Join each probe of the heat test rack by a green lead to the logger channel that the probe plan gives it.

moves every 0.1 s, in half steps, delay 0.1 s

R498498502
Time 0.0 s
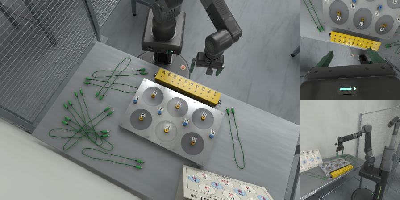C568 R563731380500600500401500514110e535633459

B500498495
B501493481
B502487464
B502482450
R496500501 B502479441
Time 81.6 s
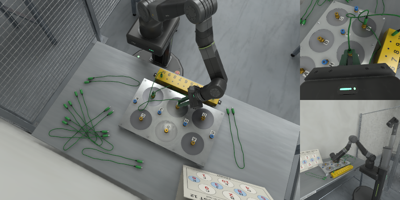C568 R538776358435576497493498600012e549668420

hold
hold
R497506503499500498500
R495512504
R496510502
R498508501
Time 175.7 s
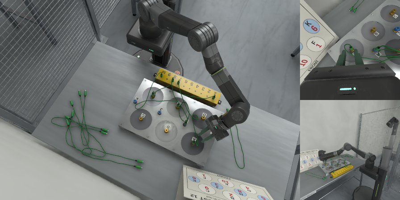C568 R560763310446578470457505590025e554691407

R422436517513512481500
R400462521521516478500
R392482522522518475500
R391488525523520472500
R391492525521520469500
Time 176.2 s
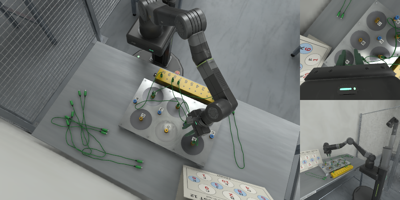C568 R537754315460591489470498595025e539677407

R390496523518520468500
R390496523516520467500
R392496522513518466500
R392496522511518465500
R393500519509520465500
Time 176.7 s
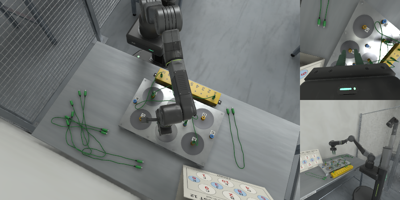C568 R504753321495599509487490599025e511668405

R392500518506520464500
R392502518503520462500
R392502518498520461500
R393504515494520463500
R394508512493518464500
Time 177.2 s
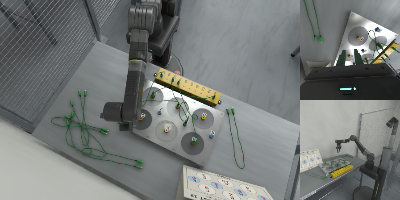C568 R474754325532595507503492600025e485669405

R392512513491518465500
R392516513488518464500
R394520512486518464500
R397530511485516465500
R403542508483516468500
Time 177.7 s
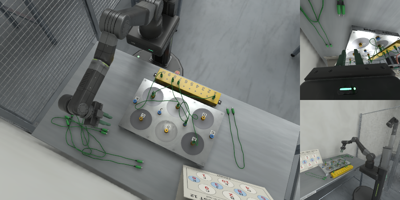C568 R447759328559580491516499599025e464676406

R414562508487514475500
R433582508491512480500
R457586506497508484500
R477574503502506490500
R493554503503502497500
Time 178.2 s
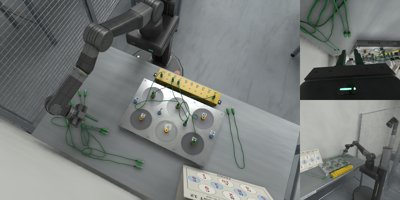C568 R428781330573565478527501596025e441699405

R499536503502500499500
R501522502
R503512501
R503506501
hold
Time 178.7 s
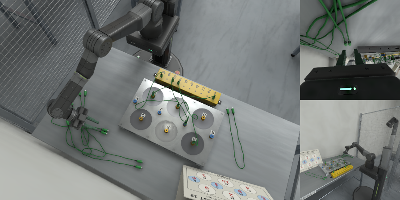C568 R427787330574564479527500596025e440703403

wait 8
R503498501
hold
hold
hold
R509506505502500499500
R516516506
R518530507
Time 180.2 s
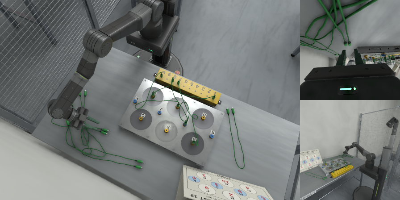C568 R428787330574564479527500596025e441703403

R518538507499498498500
R513532505
R505520502
R501510502
R501506502
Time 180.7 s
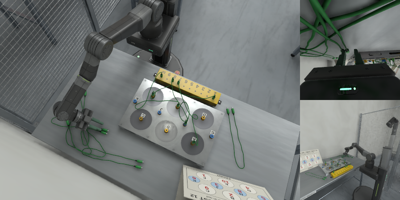C568 R432796331575564480527499596025e441707402

hold
R503500501
R502500495
R501500488
R505498487
